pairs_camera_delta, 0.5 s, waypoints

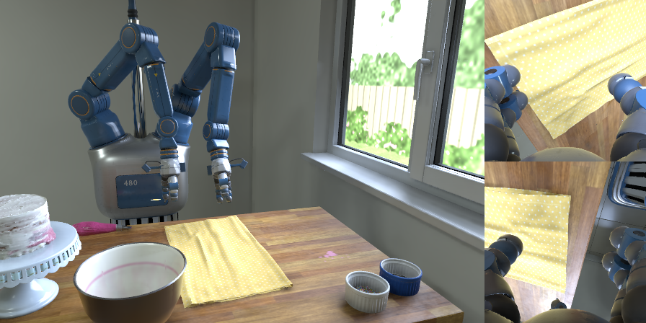R -230 107 1124, 7 100 -2, -31 4 95, 81, tips 0 -53 116, 15 51 117, -15 51 117. L -58 106 1118, 15 96 -25, 6 -26 -96, 82, tips 0 53 116, 15 -51 117, -16 -51 117. Camera 469, 1 -97 -23

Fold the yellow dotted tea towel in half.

R: position x=+5 y=+47 z=+17 rotation rx=+0.0 ry=+0.0 rz=-0.1 thumb thumb_x=+0 thumb_y=+0 thumb_z=+0 index index_x=+0 index_y=+0 index_z=+0 middle middle_x=+0 middle_y=+1 middle_z=+0 | L: position x=+0 y=+43 z=+77 rotation rx=-2.7 ry=-12.6 rz=+2.0 grip=+1 thumb thumb_x=+0 thumb_y=+0 thumb_z=+0 index index_x=+0 index_y=+1 index_z=+1 middle middle_x=+1 middle_y=+0 middle_z=+0
